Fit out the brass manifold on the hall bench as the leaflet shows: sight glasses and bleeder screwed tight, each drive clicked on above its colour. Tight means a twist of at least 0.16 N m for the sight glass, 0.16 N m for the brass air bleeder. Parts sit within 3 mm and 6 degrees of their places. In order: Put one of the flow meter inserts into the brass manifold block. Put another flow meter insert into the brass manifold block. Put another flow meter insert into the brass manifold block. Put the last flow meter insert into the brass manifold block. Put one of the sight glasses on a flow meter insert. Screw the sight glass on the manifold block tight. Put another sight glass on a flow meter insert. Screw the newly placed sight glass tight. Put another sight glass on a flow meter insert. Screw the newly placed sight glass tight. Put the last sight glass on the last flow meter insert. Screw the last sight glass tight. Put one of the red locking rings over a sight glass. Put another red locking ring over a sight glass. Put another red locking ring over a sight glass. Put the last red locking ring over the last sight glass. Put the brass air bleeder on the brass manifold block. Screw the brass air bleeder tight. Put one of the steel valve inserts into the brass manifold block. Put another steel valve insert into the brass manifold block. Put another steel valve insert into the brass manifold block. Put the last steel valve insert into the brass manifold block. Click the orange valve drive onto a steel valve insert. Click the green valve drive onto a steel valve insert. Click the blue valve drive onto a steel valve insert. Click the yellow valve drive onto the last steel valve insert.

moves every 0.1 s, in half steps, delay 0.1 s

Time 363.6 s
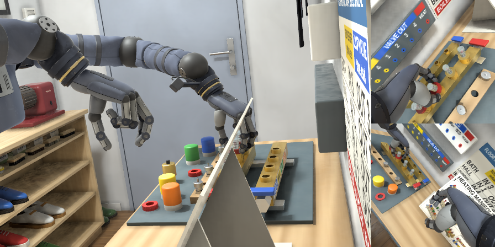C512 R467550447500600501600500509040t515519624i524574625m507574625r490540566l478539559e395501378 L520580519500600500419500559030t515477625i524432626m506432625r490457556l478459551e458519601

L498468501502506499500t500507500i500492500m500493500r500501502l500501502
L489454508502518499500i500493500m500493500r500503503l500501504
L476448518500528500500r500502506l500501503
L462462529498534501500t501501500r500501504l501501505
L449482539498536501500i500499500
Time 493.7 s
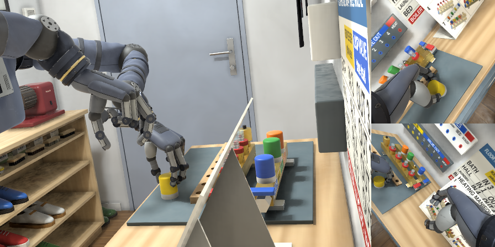C512 R467550448501600500600499509046t515516624i524577625m506577625r490540566l479539559e396489380 L478589506500600500420500560031t516477624i524431625m507430625r490460561l479461555e456525600

L510444500t502469490r500499497l500499498e508460501
L522422499e510448500
L541418494
L561428491t502470490r500499499l500499499
L577442489
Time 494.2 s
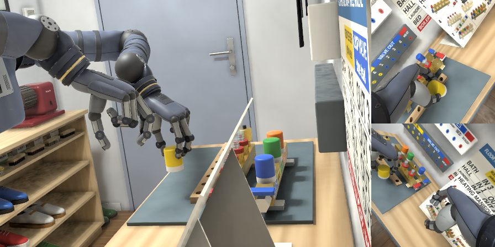C512 R467550448501600500600499509046t515516624i524577625m506577625r490540566l479539559e396489380 L485572505500600500420500560031t515477624i524431625m507431625r490459557l479460552e458515601

L587452489
L592464488t503471491i498515496r499499499l500499499
L593474487e514482462
L595482483e515486454
L598490484
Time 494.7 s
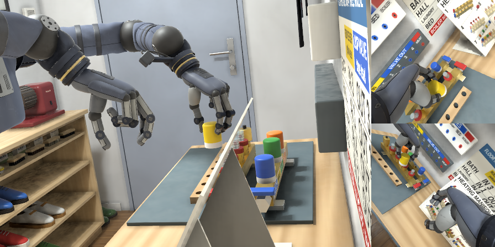C512 R467550448501600500600499509046t515516624i524577625m506577625r490540566l479539559e396489380 L510561502500600500420499560031t515477624i524431625m507431625r490458556l478458551e462508593

L598506486t502471491m499515495r500499500
L593520490t502472491i498514496m499514495
L577538492
L559550495
L533546497
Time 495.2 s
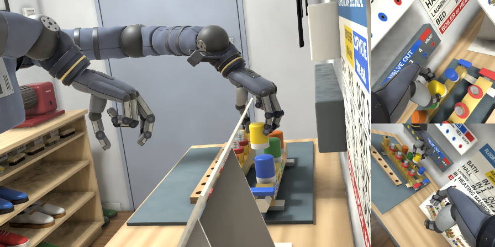C512 R467550448501600500600499509046t515516624i524577625m506577625r490540566l479539559e396489380 L534566498499600500420499560031t515477624i525431625m506431625r490457556l478458551e465511577

L512534499
L500518500
hold
hold
hold
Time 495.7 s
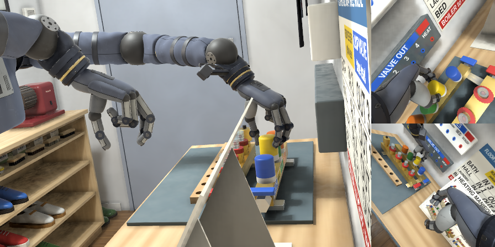C512 R467550448501600500600499509046t515516624i524577625m506577625r490540566l479539559e396489380 L537572498500600500420500560031t515477624i525431625m506431625r490457556l478458551e465516572

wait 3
L498502497
L496506495e499496498
L498516497
L499524498
L497530500
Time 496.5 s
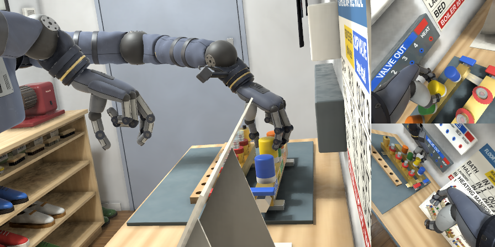C512 R467550448501600500600499509046t515516624i524577625m506577625r490540566l479539559e396489380 L537574497500600500420500560031t515477624i525431625m506431625r490457556l478458551e465516572

L498526501
L498516501
hold
L497502500
L497496500t503471491i497515496
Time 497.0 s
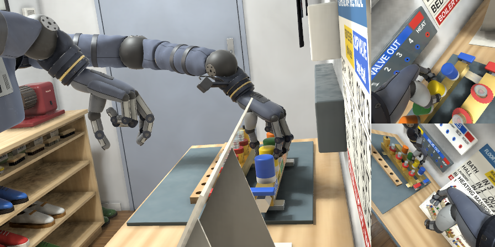C512 R467550448501600500600499509046t515516624i524577625m506577625r490540566l479539559e396489380 L536579497501600500420501560031t515477624i525432625m506431625r490457556l478458551e464519571

L497494500
hold
hold
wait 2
L497496500500498500500t502485497i499508498m500508498
Lt500499500i500500501m500501500
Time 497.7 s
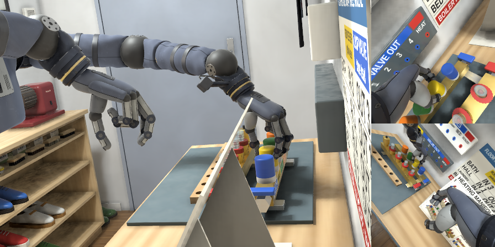C512 R467550448500600500600499509046t515516624i524577625m506577625r490540566l479539559e396489380 L536578497500600500420500560031t515477624i524431626m506431625r490457556l478458551e464518572

L498494501500498500500t500501500i500498500m500499500
L498490501t500502500i500497500m500497500
L497480500t500503499i500497499m500497499
L497468500t500507499i500493499m500493499r500501502l500501501
L492450506t500507500i500492500m500493500r500502504l501502505
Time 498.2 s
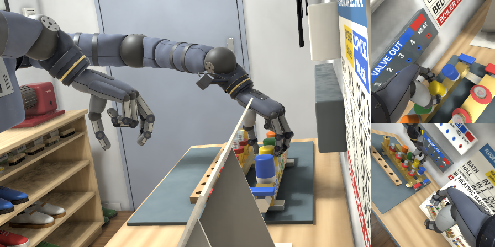C512 R467550448501600500600499509046t515516624i524577625m506577625r490540566l479539559e396489380 L536576497500600500419500559038t514480624i524428626m506427626r490457556l478458551e464517572

L484434512t501503500i500496500m500497500r500501503l500501503e501458532
L466426518t501505500i500494500m500494500r500501506l501501505
L448426524t500503500i500496500m500496500l501501504
L436430531t500508501i500492500m500491500r500501505l501501504
L428434534t500503500i500497500m500497500r500500502l500500502
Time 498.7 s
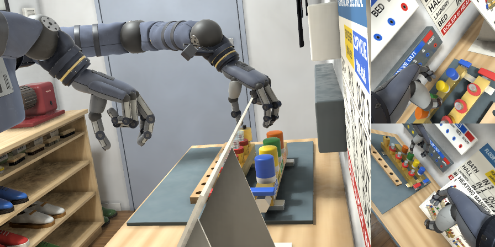C512 R467550448501600500600499509046t515516624i524577625m506577625r490540566l479539559e396489380 L529559501501600500419501559056t515489624i524418625m506418625r490460563l479460557e464507583

L427438536t500505500i500495500m500495500r500500501l500500501
L428444534r500500501e479462559
L429458532
L433474528
L454494519
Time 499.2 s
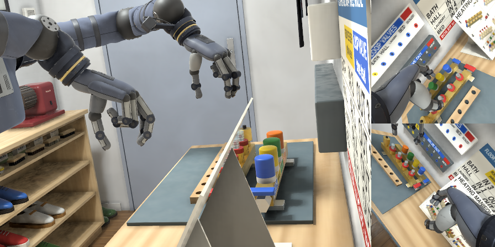C512 R467550448501600500600499509046t515516624i524577625m506577625r490540566l479539559e396489380 L509543510501600500419501559069t515495624i524411626m506411625r490460566l479461559e459498600

L477510510
L491512504
L498506501
hold
hold
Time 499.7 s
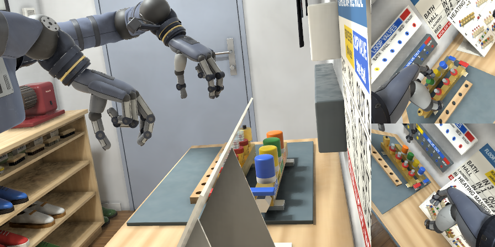C512 R467550448501600500600499509046t515516624i524577625m506577625r490540566l479539559e396489380 L502543513500600500419500559069t515495624i524411625m506411625r490460566l479461559e457498605

hold
hold
hold
hold
hold
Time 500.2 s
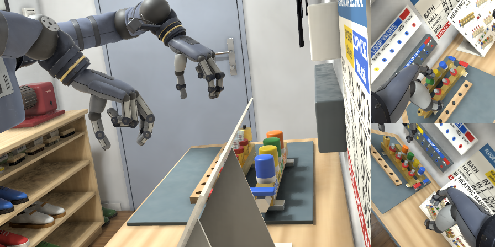C512 R467550448501600500600499509046t515516624i524577625m506577625r490540566l479539559e396489380 L502543513500600500419500559069t515495624i524411625m506411625r490460566l479461559e457498605

hold
hold
hold
hold
hold
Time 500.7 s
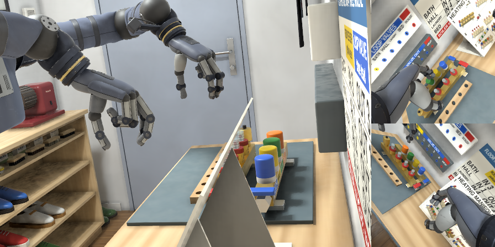C512 R467550448501600500600499509046t515516624i524577625m506577625r490540566l479539559e396489380 L502543513500600500419500559069t515495624i524411625m506411625r490460566l479461559e457498605

done
